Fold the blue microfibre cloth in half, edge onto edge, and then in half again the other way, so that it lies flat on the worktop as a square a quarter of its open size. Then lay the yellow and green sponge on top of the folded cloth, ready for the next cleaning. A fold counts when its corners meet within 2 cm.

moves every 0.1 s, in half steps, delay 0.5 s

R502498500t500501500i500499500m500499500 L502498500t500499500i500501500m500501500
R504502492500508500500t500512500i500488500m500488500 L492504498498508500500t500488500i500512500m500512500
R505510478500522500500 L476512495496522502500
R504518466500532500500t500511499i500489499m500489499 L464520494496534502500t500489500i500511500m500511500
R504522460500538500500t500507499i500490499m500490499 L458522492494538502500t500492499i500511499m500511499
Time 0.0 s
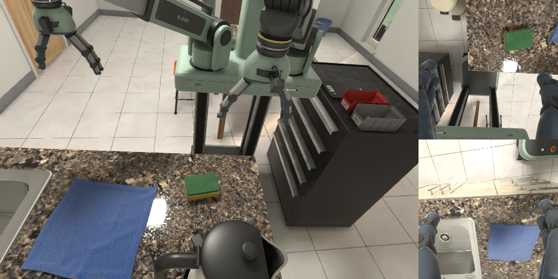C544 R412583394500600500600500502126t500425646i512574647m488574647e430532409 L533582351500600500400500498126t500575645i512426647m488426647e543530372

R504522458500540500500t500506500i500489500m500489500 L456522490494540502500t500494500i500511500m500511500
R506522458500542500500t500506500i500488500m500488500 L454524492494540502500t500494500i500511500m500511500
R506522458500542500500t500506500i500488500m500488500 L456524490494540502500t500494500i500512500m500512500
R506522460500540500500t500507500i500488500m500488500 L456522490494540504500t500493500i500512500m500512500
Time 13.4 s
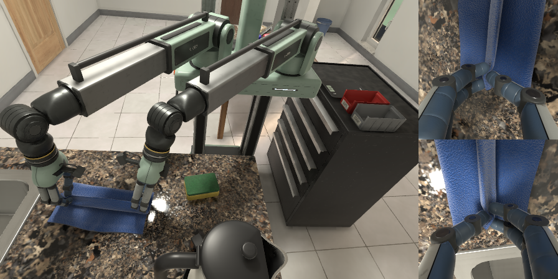C544 R417642330499600498491498400000t500494646i512509646m488509646e431580353 L467640326474591469505534594000t500505645i512493648m488490645e499584365

R500496496t500485499i500513500m500513500 L502496496t500515500i500487499m500488501
R500496494t500479500i500518501m500517501 L502496494t500521500i500483499m500484501
R502494492t500477500i500519501m500519501 L502496492t500524501i500479500m500483502
R502494490t500487501i500511501m500511501 L500494490500500502500t500513501i500487500m500491501
R501490486t500496500i500504500m500504500 L499490486498500502500t500505500i500494500
R501482482498500500500 L501482484496500504500i500499500
R501464482496492502500t500501500m500499500 L505462484494500506500t500499500
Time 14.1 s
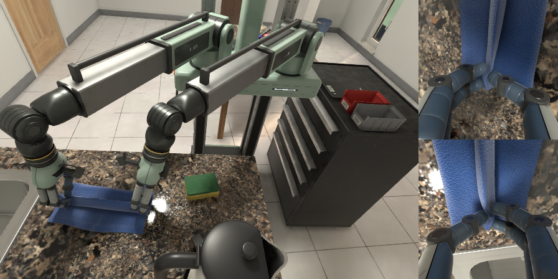C544 R417642330499600498491498400009t500488644i512514646m488514645e431580352 L467640326474591469505534594007t500511644i512489646m488485645e499584365

R501446482496484504500 L511442487494500504500i500501500
R501448488496476504500 L532432505504500496500
R502462494498468502500 L557436523517500485500
R502476498500462502500 L576444539527498479500
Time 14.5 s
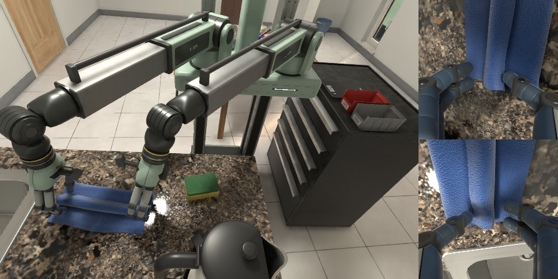C544 R417641328499600498491498400040t500471645i512528647m488528646e431580351 L467639324474591468505534594038t500529645i512473646m488473647e499583363

R502484500500458502500 L588450550533498474500
R502488500500456502500 L593454554535498472500
R502490500500454502500 L597456556535500472500
R502490500502454502500 L599460556531500475500
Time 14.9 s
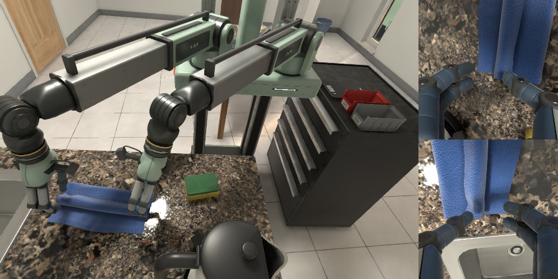C544 R417634325497600496501496400039t500472645i512528647m488527646e432574349 L470630323473591468505535594037t500528645i512473646m488473647e501577362

R502490502502454502500 L603462555527500477500
R502490502502454502500 L608468553
R502490502502454502500 L612472553510500492500
R502490502502456502500 L616478553
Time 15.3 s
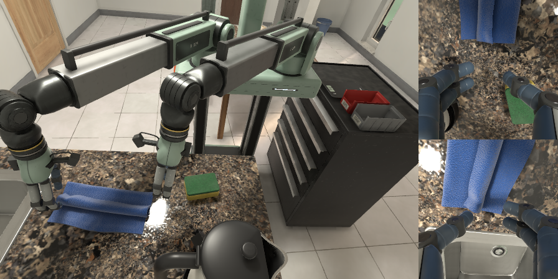C544 R417631325497600495526496404039t500472645i512528647m488527646e432571349 L485622331488598485507516598037t500528645i512474646m488473647e507566361

R502490502502456502500 L618480553
R502490502502454502500 L618482551
R502490502500454502500 L618482551
R502490502500454502500 L618482551
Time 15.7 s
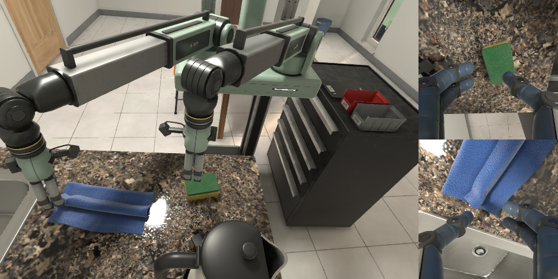C544 R417630325498600496552498415039t500472645i512528647m488527646e431570349 L503616341499600498508502600037t500528645i512474646m488473647e515559362

R502490502502456500500 L618482551
R502490502502456502500 L616480551
R502492502502454502500 L616482549
R502492502500454502500 L614482549
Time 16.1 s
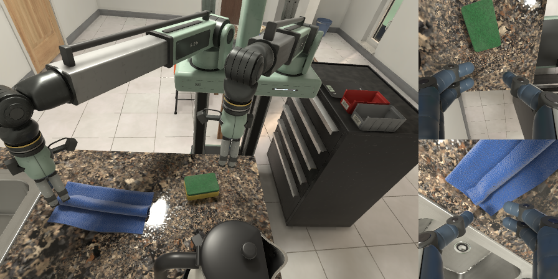C544 R417629325498600496573499432039t500472645i512528647m488527646e431569349 L523613350500600499508501600037t500528645i512474646m488473647e533557371

R502492502500454502500 L612484547
R502490504502454502500 L594486540
R502492504502458502500 L573488531
R502494502502470500500 L543492518
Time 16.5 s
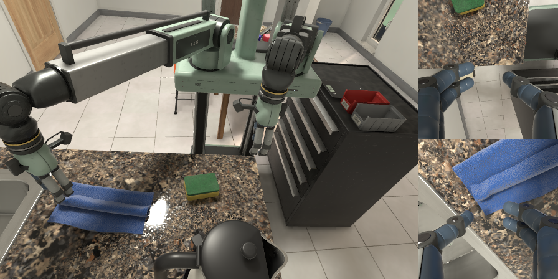C544 R417627325498600497589500454039t500472645i512528647m488527646e431568349 L544610358499600499508501600037t500528645i512474646m488473647e551555380

L520496509
hold
hold
hold
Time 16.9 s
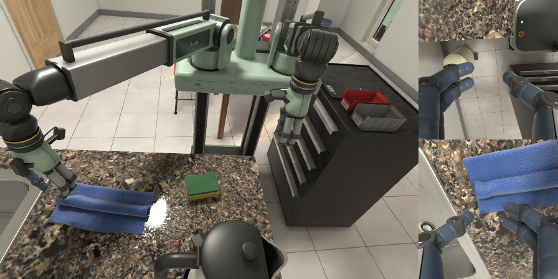C544 R417626326498600497598501481039t500472645i512528647m488527646e431567349 L562607366499600499508501600037t500528645i512474646m488473647e567553389

R529504511496492490500t500494500i500505500m500506500
R555510522493484480500
R576516533489476470500i500505500
R586518536488474466500
R590518538488472464500
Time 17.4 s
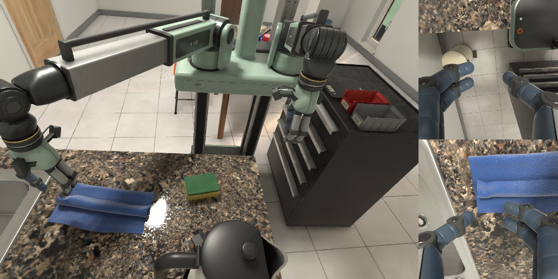C544 R417626326499600497600501491039t500472645i512528647m488527646e431567349 L566607368500600500508500600037t500528645i512474646m488473647e572553391

R590520536488472464500
R584528534488472466500
R575534531489476468500
R553542520493482478500
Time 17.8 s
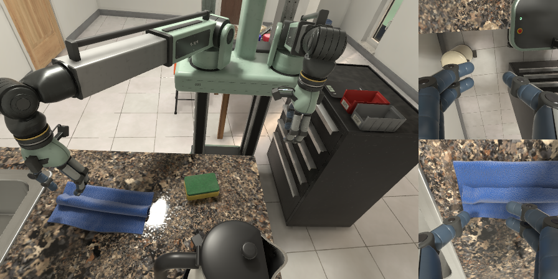C544 R425628329508599494600492499048t500467645i512532647m488532646e433569354 L566607368500600500508500600037t500528645i512474646m488473647e572553391

R528546509
R510540498
R504528490
R501514482
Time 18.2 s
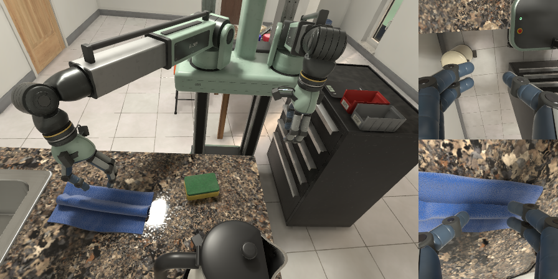C544 R441632335530595490595472516050t500466645i512533647m488533646e436574362 L566607368500600500508500600037t500528645i512474646m488473647e572553391

R499506472
R498502464
R496498458
R498496454
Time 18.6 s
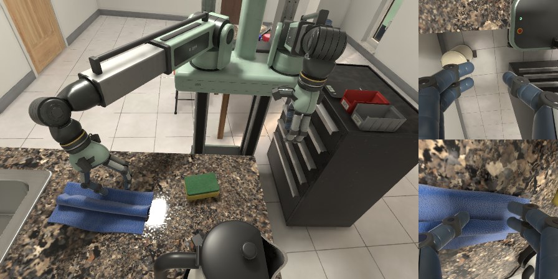C544 R448639337539591490590464525050t500466645i512533647m488533646e437583365 L566607368500600500508500600037t500528645i512474646m488473647e572553391

R496492452
R494480450500502502500
R490466452500506506500
R478446461503512512500
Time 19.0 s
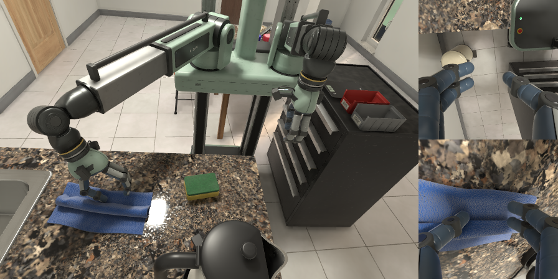C544 R448641333539591490590464525050t500466645i512533647m488533646e437585360 L566607368500600500508500600037t500528645i512474646m488473647e572553391

R463434472505518520500
R440442493507524526500
R418456512509528530500
R403470526509530532500
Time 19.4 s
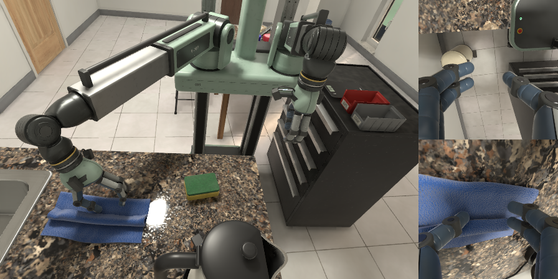C544 R447640325539591490590464524050t500466645i512533647m488533646e435584352 L566607368500600500508500600037t500528645i512474646m488473647e572553391

R399476531510530534500
R409482528509526530500
R427484521507520526500
R455490514505512516500
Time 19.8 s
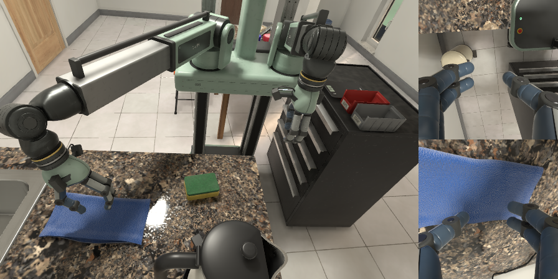C544 R440631319529595489595473515050t500466645i512533647m488533646e435574348 L566607368500600500508500600037t500528645i512474646m488473647e572553391

hold
R494496502
hold
hold
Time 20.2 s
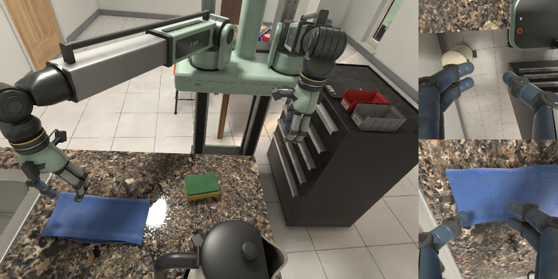C544 R423627324509599492599490497050t500466645i512533647m488533646e430568350 L566607368500600500508500600037t500528645i512474646m488473647e572553391

hold
R502522492494498498500t500505500i500495500m500496500
R501548484486494495500
R501568476480492491500i500495500m500495500
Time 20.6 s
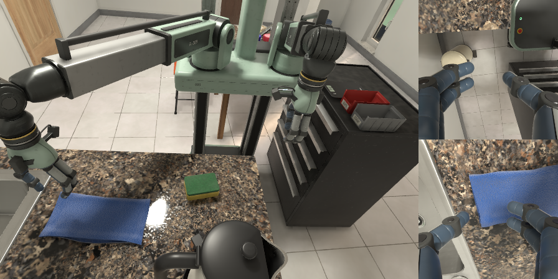C544 R417626326502600493600497491050t500466645i512533647m488533646e429567351 L566607368500600500508500600037t500528645i512474646m488473647e572553391

R501572476478492491500i500498500m500499500
R501566480482492493500t500507498i500494498m500494499
R503554488t500502500i500498500m500499500
R502544494494498498500t500506499i500495499m500495499
R502538496t500498501i500502501m500501501
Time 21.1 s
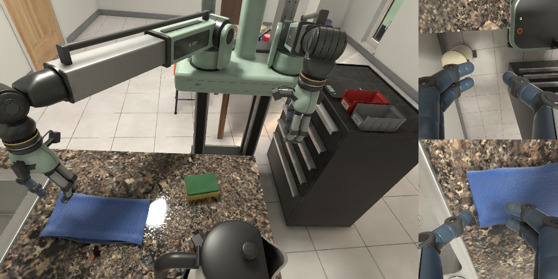C544 R417631324504599489600495493043t500470645i512529647m488530646e428570351 L566607368500600500508500600037t500528645i512474646m488473647e572553391

R502524498
hold
R502506500t500496501
Ri500503501
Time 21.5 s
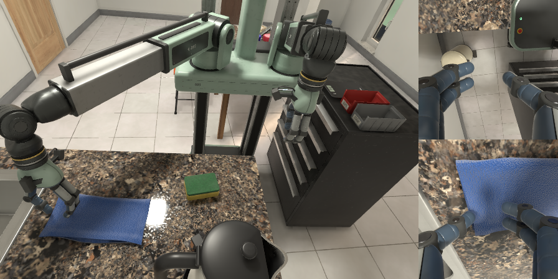C544 R417642320509598480600491498035t500474644i512525646m488526646e426581353 L566607368500600500508500600037t500528645i512474646m488473647e572553391

Rt500495502
Ri500504501
Rt500502501i500497501m500495500
Rt500503501i500496501
Rt500504501m500495500
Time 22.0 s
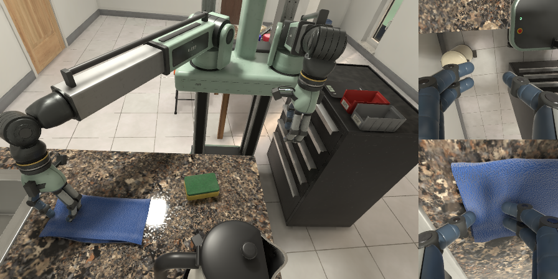C544 R417645320509597479600491498034t500475644i512525646m488527647e426585354 L566607368500600500508500600037t500528645i512474646m488473647e572553391

Rt500504500i500495500m500494500
Rt500505500i500494500m500495500
Rt500505500m500494500
Ri500494500m500494500
Rt500504501i500494500m500494500
Rt500504501m500494500
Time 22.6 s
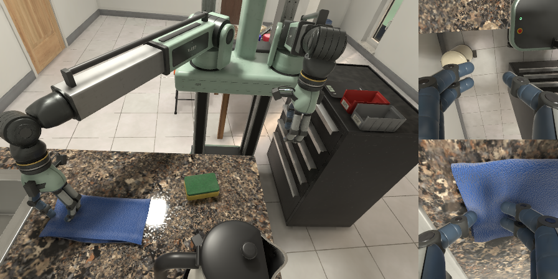C544 R417645320509597479600491498029t500477645i512524647m488523647e426585354 L566607368500600500508500600037t500528645i512474646m488473647e572553391

Rt500504500i500495500m500494500
Rt500505500i500495500m500494500
Rt500505500i500495500m500493499
Rt500505500i500499500m500493499
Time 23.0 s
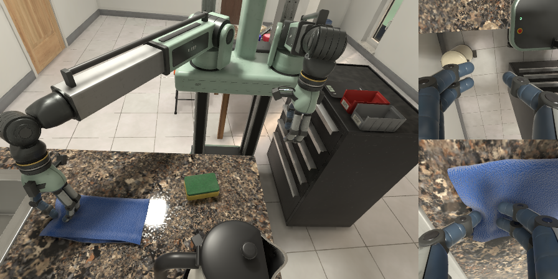C544 R417645320509597479600490498019t500483645i512520647m488517647e426585354 L566607368500600500508500600037t500528645i512474646m488473647e572553391

Rt500506500m500492499
Rt500501499m500492499
Rm500491498
Rt500507497i500496499m500492497
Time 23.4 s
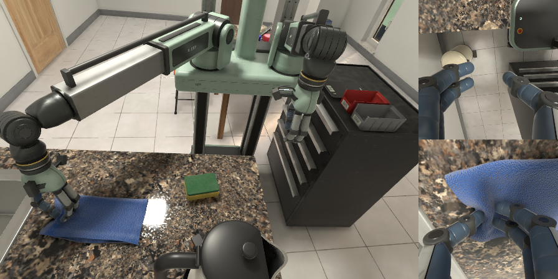C544 R417645320509597479600490498010t500487646i512516647m488512648e426585354 L566607368500600500508500600037t500528645i512474646m488473647e572553391

Rt500516493i500489496m500487493
Rt500524488i500483494m500481490
Rt500524487i500482493m500479489
hold
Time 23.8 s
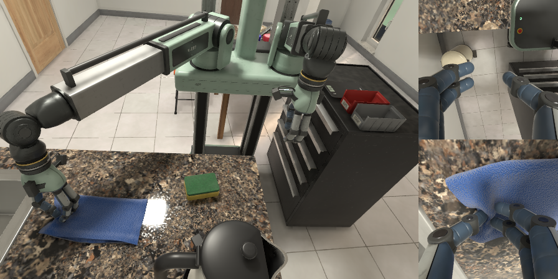C544 R417645320509597479600490498006t500490646i512516647m488509649e426585354 L566607368500600500508500600037t500528645i512474646m488473647e572553391

hold
R508480502i500485494
R520454501
R534432498
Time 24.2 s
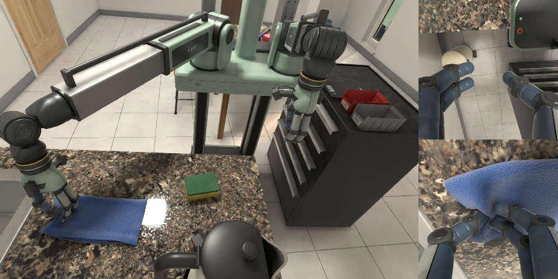C544 R417645320509597479600490498002t500492645i512513645m488508648e426585354 L566607368500600500508500600037t500528645i512474646m488473647e572553391

R544418498
R556418497
R566422497500502500500
R580444496
R592470496500502500500
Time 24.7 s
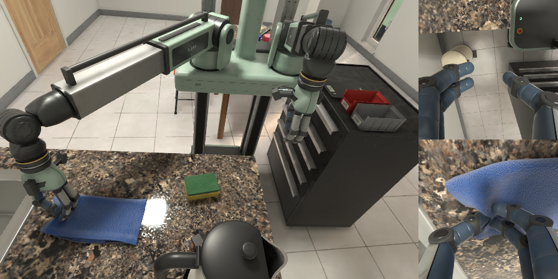C544 R418643320509597479600490498000t500493645i512512645m488508648e427583354 L566607368500600500508500600037t500528645i512474646m488473647e572553391

R592506496500502500500
R586536496
R570552497
R556552497
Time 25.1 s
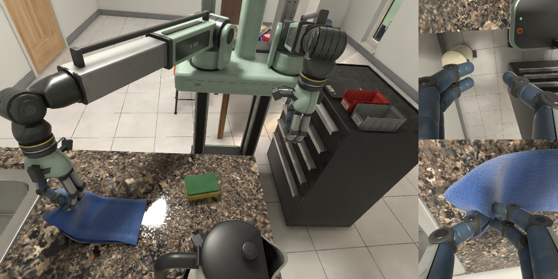C544 R427629319509597479600491498000t500493645i512512645m488508648e435571354 L566607368500600500508500600037t500528645i512474646m488473647e572553391

R544548500500502500500
R534540498
R522526501
hold
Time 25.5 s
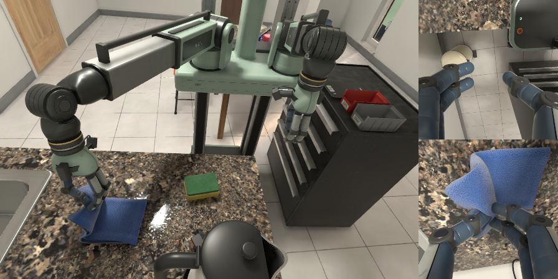C544 R443628319508597479600491496000t500493645i512512645m488508648e448570354 L566607368500600500508500600037t500528645i512474646m488473647e571553391

R504502500
hold
hold
R508498500t500519490i500488495m500482491
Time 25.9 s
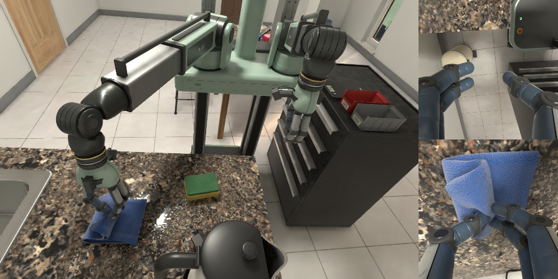C544 R451637318508597479600491496000t500493645i512512645m488508648e456578354 L566607368500600500508500600037t500528645i512474646m488473647e572553391

R514498499t500506495i500496498m500495495
R516496499t500491500i500506501m500508499
R514496499t500485501i500509501m500513499
R512494499t500484502i500510502m500514500
R512494501t500489501i500507501m500510500
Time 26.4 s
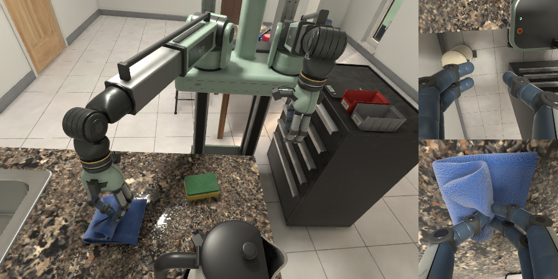C544 R452639318508597478599491496000t500493645i512512645m488508648e457579354 L566607368500600500508500600037t500528645i512474646m488473647e572553391

R514492501t500496500i500503500m500504500
R516492499t500500499
R512492499t500501500i500499500m500499500
Ri500499500
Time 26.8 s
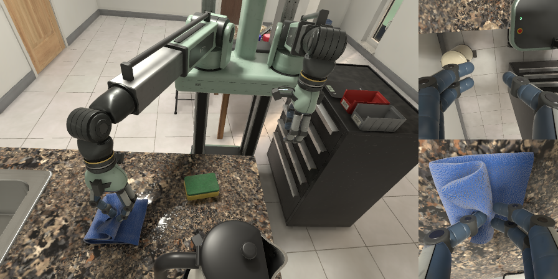C544 R454638318508597478599491496011t500487645i512516646m488513646e459579354 L566607368500600500508500600037t500528645i512474646m488473647e572553391

Rt500504499i500497499m500497499
R502498500t500506498i500495498m500496499
Rt500505499i500496499
Rt500502500i500498500m500498500
